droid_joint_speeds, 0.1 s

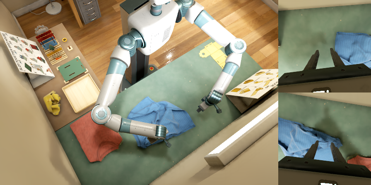R joints 84 63 -99 103 84 -76 49, 565 -419 137, 0 0 -100, -14 -99 0, 53. L joints 83 11 -101 82 -95 78 -111, 629 -16 121, -1 0 -100, -5 -100 0, 50. Torso joints 798. Base. Camera 606 -621 1452, -26 24 -94, 66 75 1

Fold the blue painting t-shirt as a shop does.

[-0.08, 0.07, -0.02, 0.06, -0.07, 0.07, 0.00, 0.58, -0.12, -0.44, 0.00, -0.75, 0.03, -0.04, -0.43, 0.61, 0.000, 0.000, 0.000, 0.00]
